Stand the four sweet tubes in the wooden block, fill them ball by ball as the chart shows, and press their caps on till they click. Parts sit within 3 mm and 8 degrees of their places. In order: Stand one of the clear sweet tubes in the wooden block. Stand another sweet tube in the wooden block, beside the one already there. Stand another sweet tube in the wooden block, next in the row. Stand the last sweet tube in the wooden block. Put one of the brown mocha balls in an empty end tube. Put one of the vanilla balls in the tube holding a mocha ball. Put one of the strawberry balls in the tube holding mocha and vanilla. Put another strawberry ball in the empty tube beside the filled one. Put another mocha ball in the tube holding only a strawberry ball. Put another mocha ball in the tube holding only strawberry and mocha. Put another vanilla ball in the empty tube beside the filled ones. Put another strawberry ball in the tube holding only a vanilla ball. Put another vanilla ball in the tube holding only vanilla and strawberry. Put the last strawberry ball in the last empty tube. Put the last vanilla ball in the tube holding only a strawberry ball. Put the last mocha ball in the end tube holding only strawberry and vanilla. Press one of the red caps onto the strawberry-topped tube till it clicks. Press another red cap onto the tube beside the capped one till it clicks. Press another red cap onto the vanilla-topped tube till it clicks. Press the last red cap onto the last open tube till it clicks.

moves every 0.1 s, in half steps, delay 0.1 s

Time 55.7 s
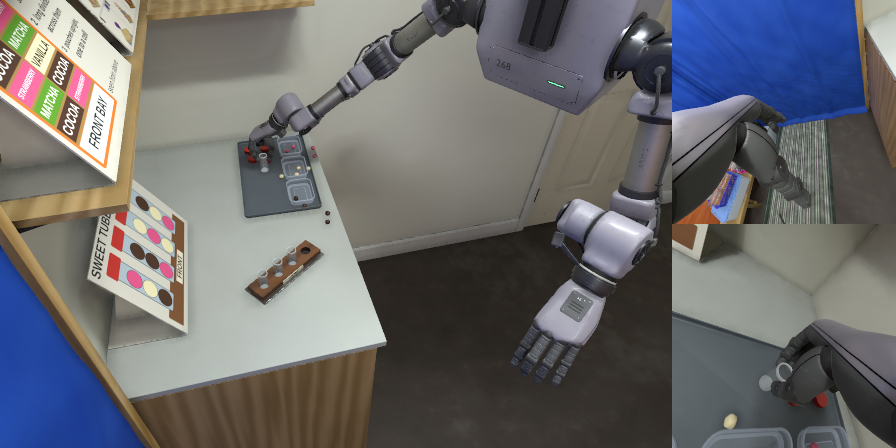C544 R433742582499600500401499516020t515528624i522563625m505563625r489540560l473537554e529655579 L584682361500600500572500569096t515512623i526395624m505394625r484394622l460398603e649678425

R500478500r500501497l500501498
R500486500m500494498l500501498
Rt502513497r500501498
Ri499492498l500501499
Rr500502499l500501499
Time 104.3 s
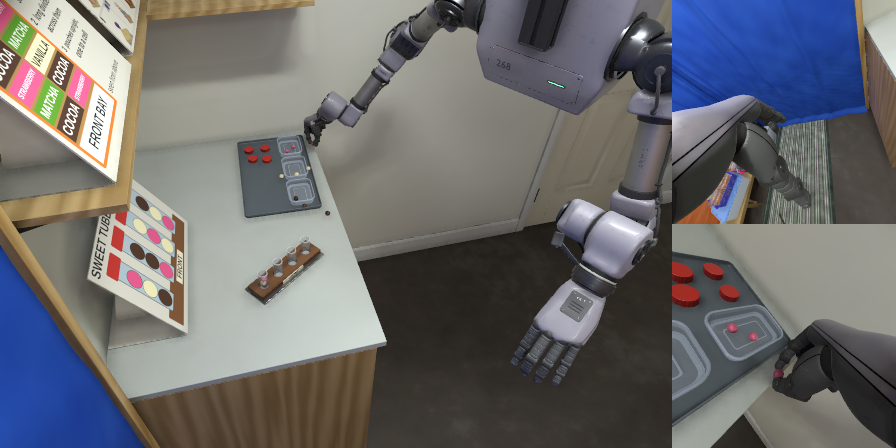C544 R475751618500600500441500581003t514534624i521559626m505544567r488541560l473539554e549647596 L584682361500600500572500569096t515512623i526395624m505394625r484394622l460398603e649678425

R500492500
hold
hold
hold
R499492490
R498482477
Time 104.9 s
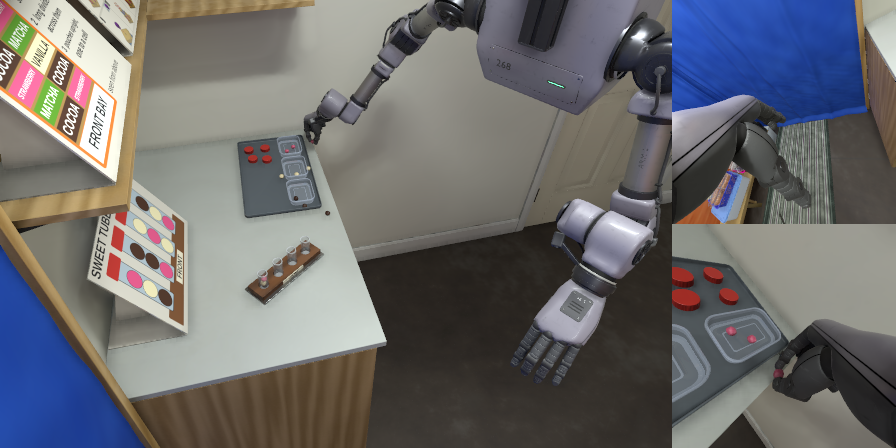C544 R475749618500600500441500581003t514534624i521559626m505544567r488541560l473539554e549644598 L584682361500600500572500569096t515512623i526395624m505394625r484394622l460398603e649678425

R495478453
R491480430
R488484409
R489486397
R487488389
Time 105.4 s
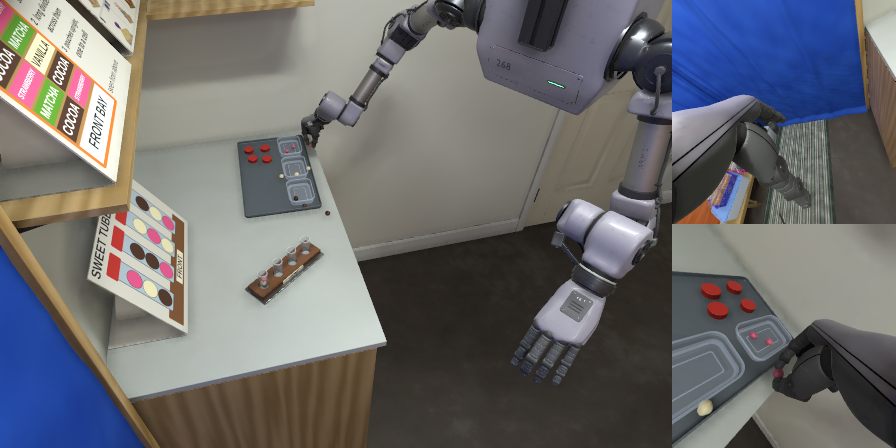C544 R473745604499600500441500581003t514534624i521559626m505544567r488541560l473539554e548642599 L584682361500600500572500569096t515512623i526395624m505394625r484394622l460398603e649678425

R487490389
R488490387
R489490390
R488490391
R486490387
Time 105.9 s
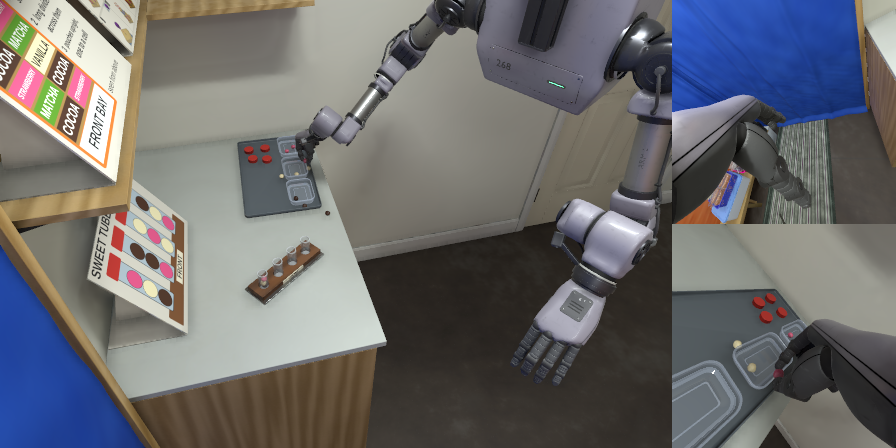C544 R470741575500600500441500581003t514534624i521559626m505544567r488541560l473539554e549654589 L584682361500600500572500569096t515512623i526395624m505394625r484394622l460398603e649678425

R488492391
R487490389
R488490387
R489490390
R488492391
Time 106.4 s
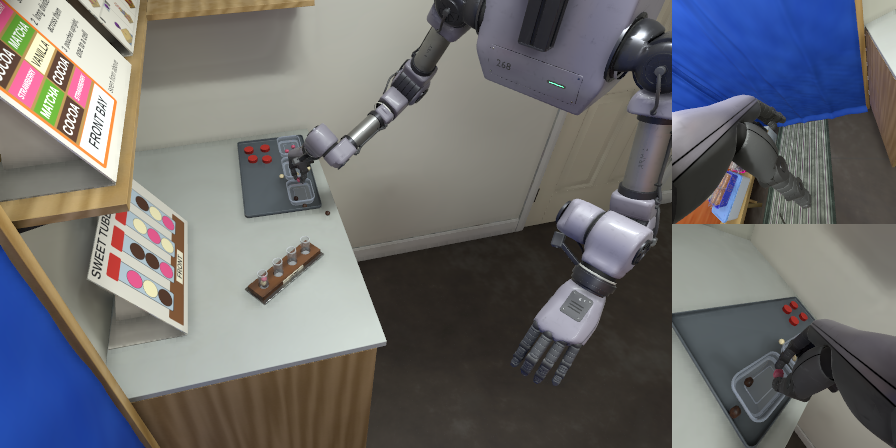C544 R466739546500600500441500581003t514534624i521559626m505544567r488541560l473539554e550671567 L584682361500600500572500569096t515512623i526395624m505394625r484394622l460398603e649678425

R488492391
R487490389
R488490391
R487490389
R488490391
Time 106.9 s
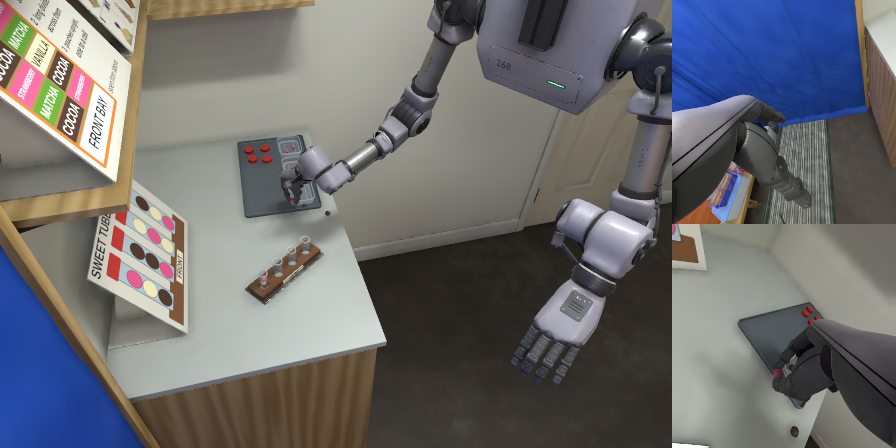C544 R463736517500600500441500581003t514534624i521559626m505544567r488541560l473539554e548679538 L584682361500600500572500569096t515512623i526395624m505394625r484394622l460398603e649678425

R488490391
R487490389
R488490387500500500500
R489490390
R487496393
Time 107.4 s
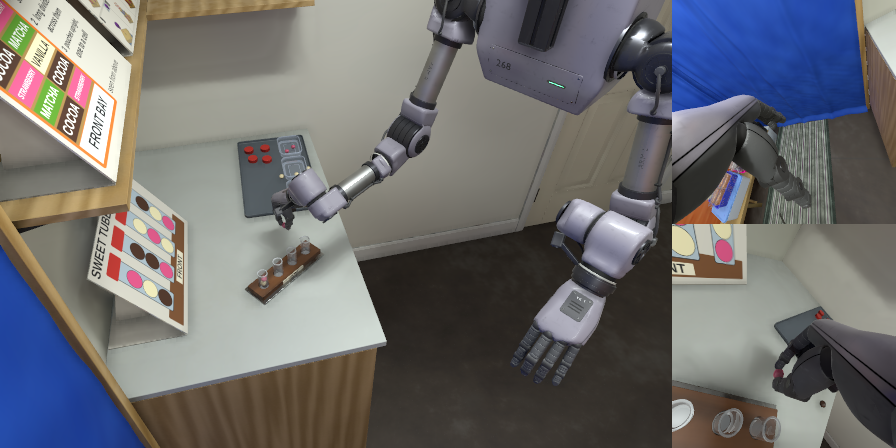C544 R459734488500600500441500581003t514534624i521559626m505544567r488541560l473539554e543676512 L584682361500600500572500569096t515512623i526395624m505394625r484394622l460398603e649678425

R489504400
R492514421
R494522441
R495524468
R500518486
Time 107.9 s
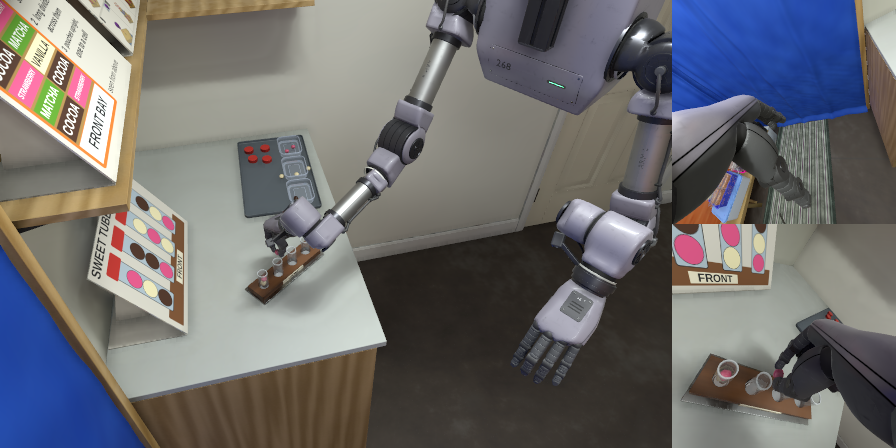C544 R456736465500600500441500581003t514534624i521559626m505544567r488541560l473539554e535665491 L584682361500600500572500569096t515512623i526395624m505394625r484394622l460398603e649678425

R502512497
R500508500
hold
hold
R500500500
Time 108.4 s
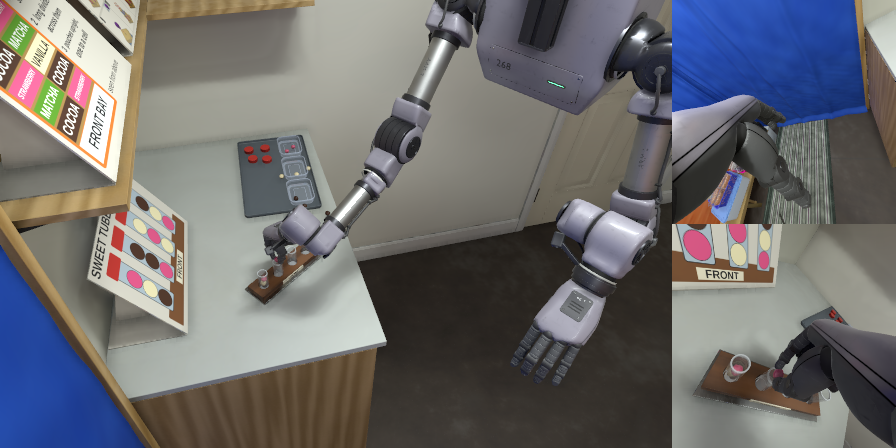C544 R456739463500600500441500581003t514534624i521559626m505544567r488541560l473539554e533663489 L584682361500600500572500569096t515512623i526395624m505394625r484394622l460398603e649678425

hold
Rt501505499i499494498r500500499
Rt501502500i500498500
Rt500499500i500501500r500500501
Rr500500501
Rt500499500i500501500
Rt500499500i500501500
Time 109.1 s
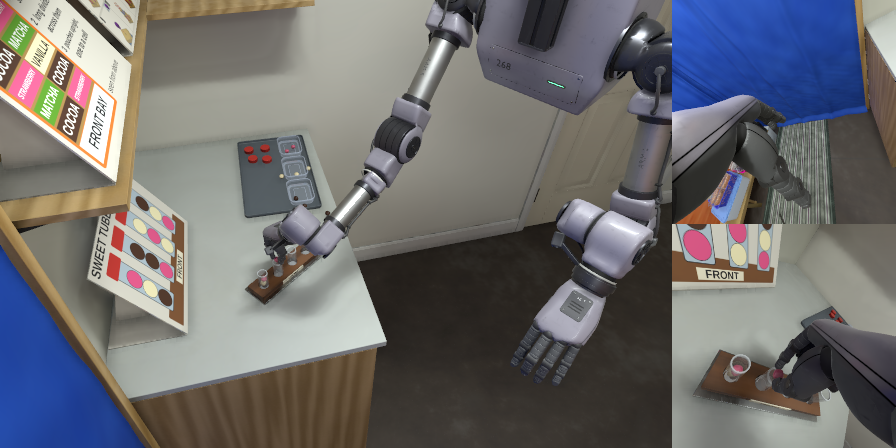C544 R456739463500600500441500581005t514532625i522561626m505544567r488541560l473539554e533663489 L584682361500600500572500569096t515512623i526395624m505394625r484394622l460398603e649678425

Rt500497500i500503500
Rt500495500i500505500m500500502r500500502l500500502
Ri500504500m500500505r500499503l500499503
Rt500498499i500502499m500500505r500499504l500499504
Rt501500500m500500504r500499503l500499503
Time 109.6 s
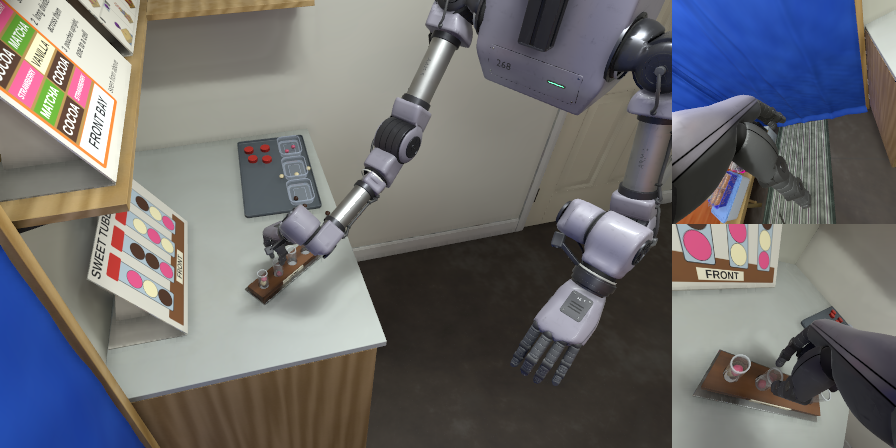C544 R456739463500600500441500581011t514528625i522565626m505544569r489541562l473538556e533663489 L584682361500600500572500569096t515512623i526395624m505394625r484394622l460398603e649678425

Rm500500503r500500503l500500502
hold
R500498500l500500501
R500494500
R502486501
R503476507
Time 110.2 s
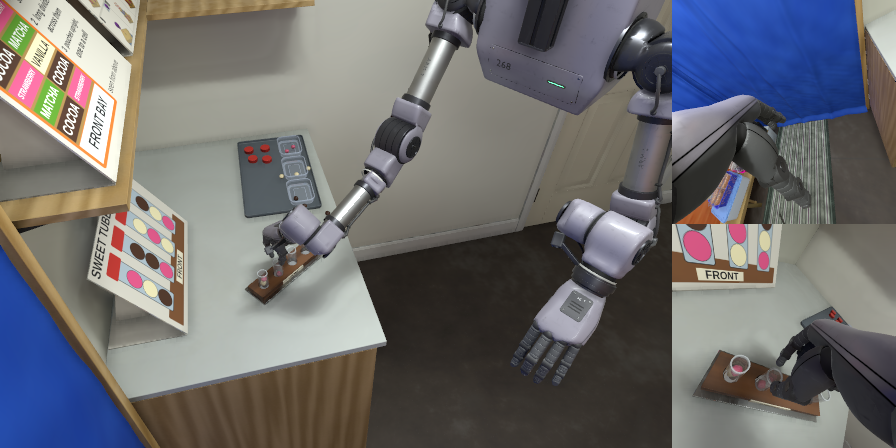C544 R456738463500600500441500581011t515528625i522565625m505544574r489540566l473538559e533663489 L584682361500600500572500569096t515512623i526395624m505394625r484394622l460398603e649678425

R513468528
R527466554
R541484582
R549504597
R550520602
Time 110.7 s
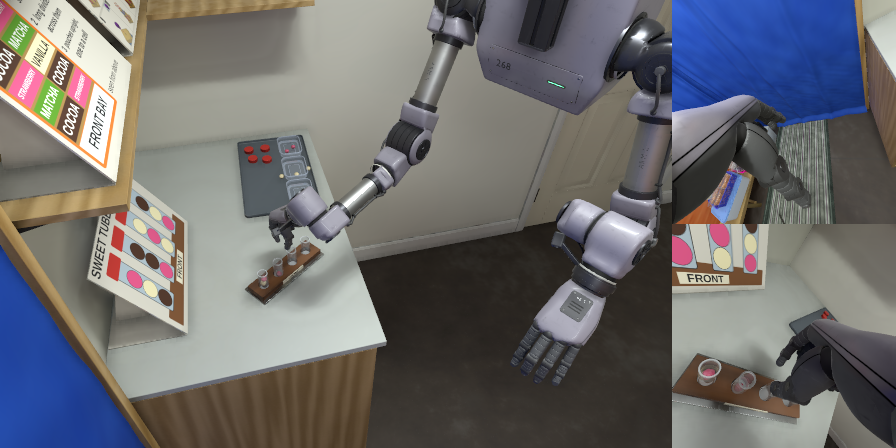C544 R461731473500600499441500581011t515528625i522565625m505544574r489540566l473538559e543672500 L584682361500600500572500569096t515512623i526395624m505394625r484394622l460398603e649678425

R551526601
R552528599
R551528601
R551528601
R548528598
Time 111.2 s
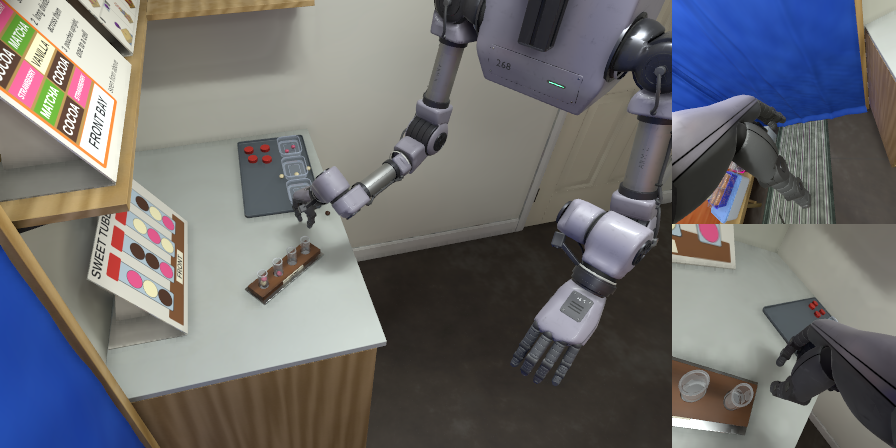C544 R475737499500600499441500581011t515528625i522565625m505544574r489540566l473538559e558681524 L584682361500600500572500569096t515512623i526395624m505394625r484394622l460398603e649678425

R547530596
R544530589
R539530576
R529528558
R516522534
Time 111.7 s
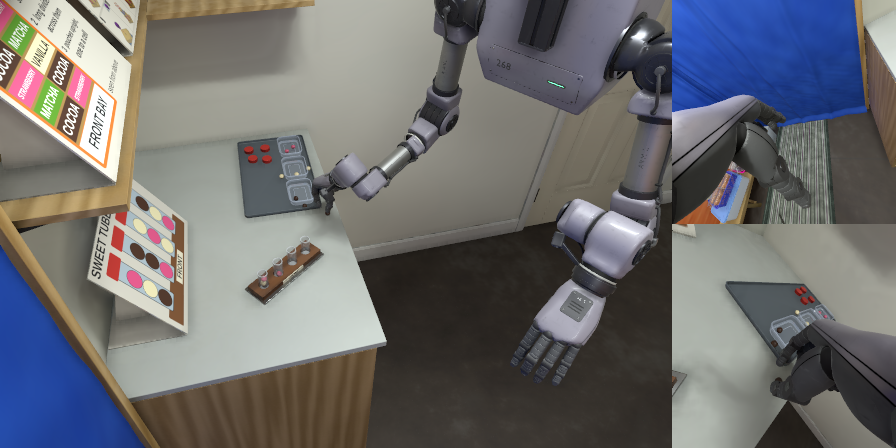C544 R487745523500600500441500581011t515528625i522565625m505544574r489540566l473538559e570680546 L584682361500600500572500569096t515512623i526395624m505394625r484394622l460398603e649678425

R510516518
R503510507
R502506501
R500502500
hold
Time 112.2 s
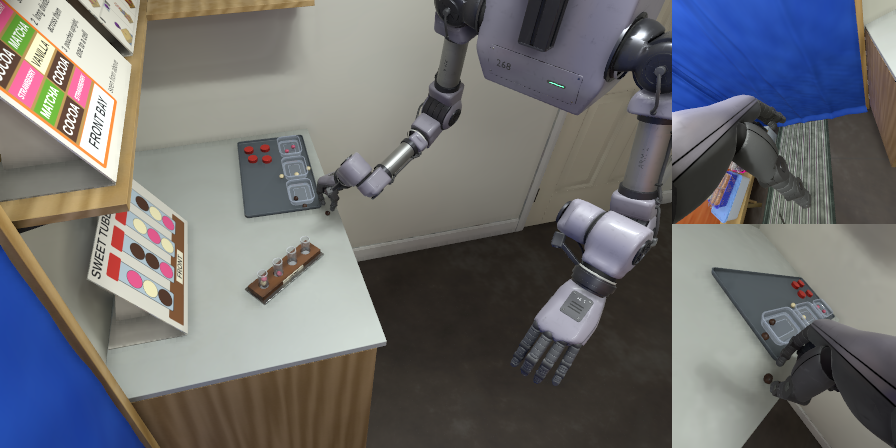C544 R490749528500600500441500581011t515528625i522565625m505544574r489540566l473538559e571679550 L584682361500600500572500569096t515512623i526395624m505394625r484394622l460398603e649678425

hold
hold
R498508499
R498516499
R499524497
R498530499
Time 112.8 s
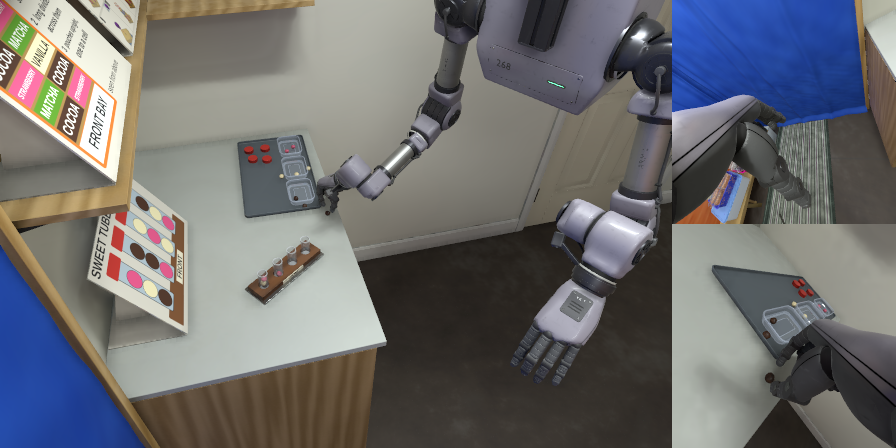C544 R490751528500600500441500581011t515528625i522565625m505544574r489540566l473538559e571679550 L584682361500600500572500569096t515512623i526395624m505394625r484394622l460398603e649678425

R500526500
R500518500
hold
hold
R500500500
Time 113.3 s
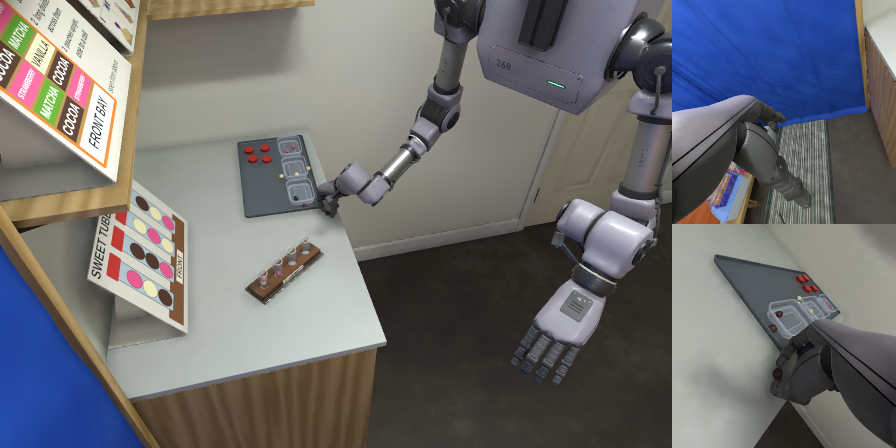C544 R490756528500600500441500581011t515528625i522565625m505544574r489540566l473538559e570679548 L584682361500600500572500569096t515512623i526395624m505394625r484394622l460398603e649678425

hold
Rt500503500i500499500
Rt500506500i500496500
hold
Rt500506500i500496500
Rt500505500i500495500
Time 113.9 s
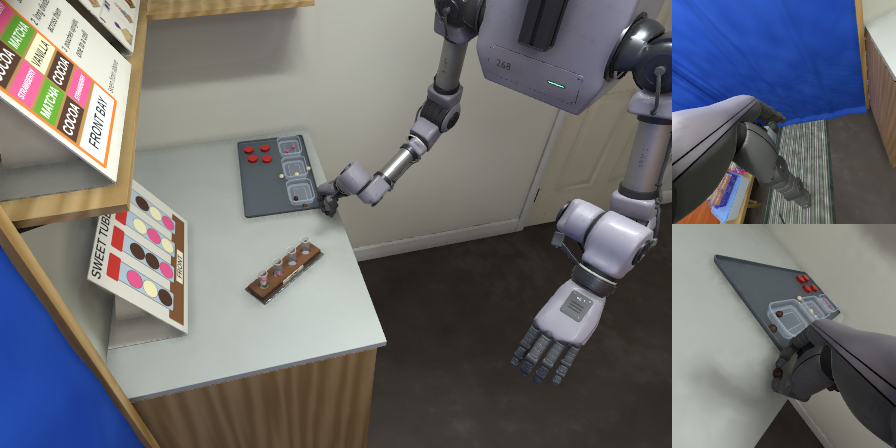C544 R490756528500600500441500581005t515533625i522562625m505544574r489540566l473538559e570679548 L584682361500600500572500569096t515512623i526395624m505394625r484394622l460398603e649678425

Rt500501500i500499500
Rt501505498i500496498m500500499r500500499l500500499
Rt501506498i500495498m500500497r500500497l500500497
Rt501508498i500493498
R500502500t501506498m500500497r500500497
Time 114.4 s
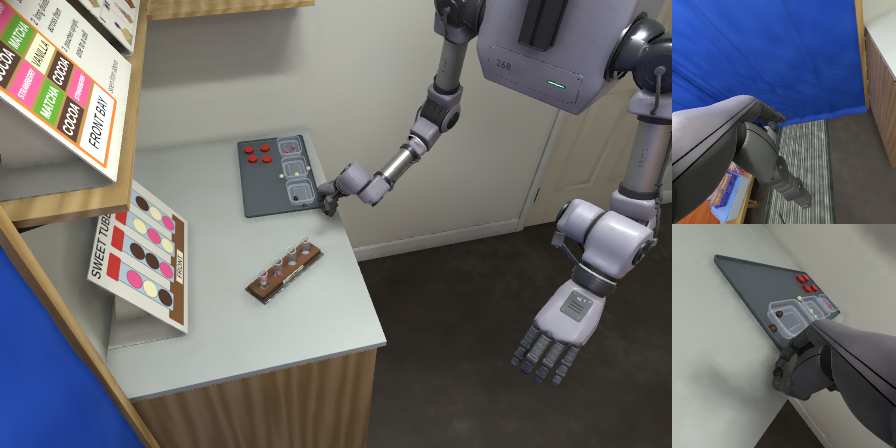C544 R490756528500600500441500581002t515535624i522561625m505544572r489540564l473538557e570679548 L584682361500600500572500569096t515512623i526395624m505394625r484394622l460398603e649678425

R500500500m500500497r500500497l500500498
R500492500m500500497
R500484500m500500497r500501497l500501498
R500476500
R500470500
